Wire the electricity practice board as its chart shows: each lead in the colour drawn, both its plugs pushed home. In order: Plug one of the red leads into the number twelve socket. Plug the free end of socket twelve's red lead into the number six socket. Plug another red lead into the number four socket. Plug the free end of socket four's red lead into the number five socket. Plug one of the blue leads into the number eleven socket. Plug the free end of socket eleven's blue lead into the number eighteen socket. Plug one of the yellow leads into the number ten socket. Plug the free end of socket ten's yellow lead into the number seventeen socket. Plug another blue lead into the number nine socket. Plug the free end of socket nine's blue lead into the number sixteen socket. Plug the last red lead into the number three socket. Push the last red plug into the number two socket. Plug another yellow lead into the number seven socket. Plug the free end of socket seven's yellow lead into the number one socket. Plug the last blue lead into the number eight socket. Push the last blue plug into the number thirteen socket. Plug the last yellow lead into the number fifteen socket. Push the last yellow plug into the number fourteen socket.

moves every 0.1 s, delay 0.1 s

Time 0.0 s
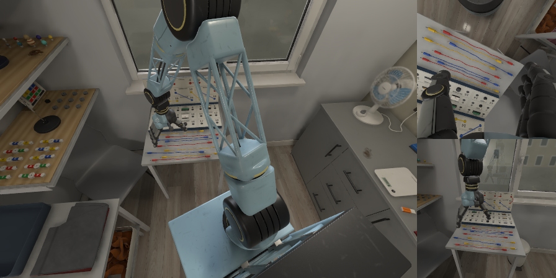C553 R446682396500600500411500454152t500408676i530590678m500590678r470590678e496522345

hold
Ri500503499r500503499
Ri500513494r500513494
Ri500520490r500520490
Ri500528482r500528482
Ri500522485r500522485
Ri500515489r500515489
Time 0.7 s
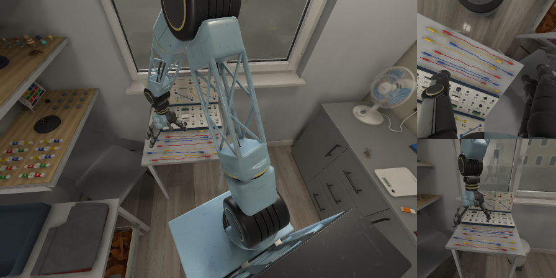C553 R446682396500600500411500454152t500407676i530613666m500590678r470613666e496522345

Ri500508494r500508494
hold
hold
B502500495
B507500483
B514500468
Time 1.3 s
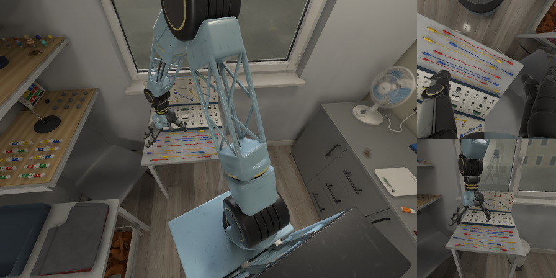C553 R446682396500600500411500454152t500407676i530624658m500590678r470624658e496522346

R501501502 B520499454
B525499443
R502500501 B527498438
B527498437
B526499443
